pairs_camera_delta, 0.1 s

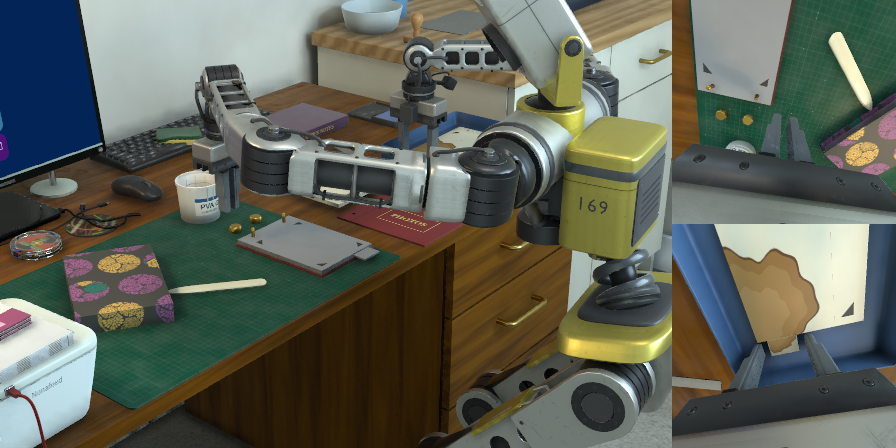R 170 -149 2325, 2 91 41, 78 25 -58, 56. L -182 -36 1901, 1 91 41, -64 32 -70, 10. Base. Camera 843, -1 -91 -41

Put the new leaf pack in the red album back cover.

R: position x=-1 y=-26 z=-11 rotation rx=+0.0 ry=+0.0 rz=+0.1 | L: position x=+0 y=+0 z=+0 | base forward=+0 left=+0 turn_left=+0.0
